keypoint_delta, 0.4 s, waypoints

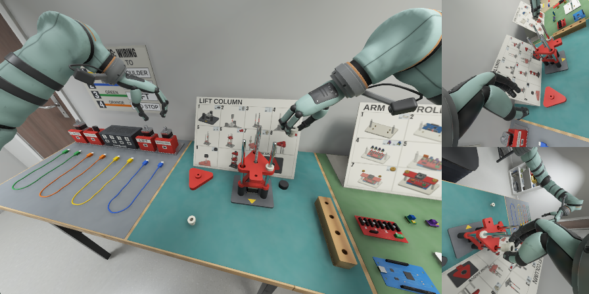R 170 188 315, -6 91 42, -99 1 -16, 18, tips 13 23 104, 20 53 105, 6 53 106. L -199 172 393, 0 100 0, -87 0 -50, 32, tips 13 -17 105, 20 -62 105, 5 -62 105. Base. Camera 465, -3 60 80, 100 4 0

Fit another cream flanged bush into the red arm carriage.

R425450496491501495519501503t501508498i500498499m500495498 L499500501506500501498500496t499500500i500500500m500501500 B500500500
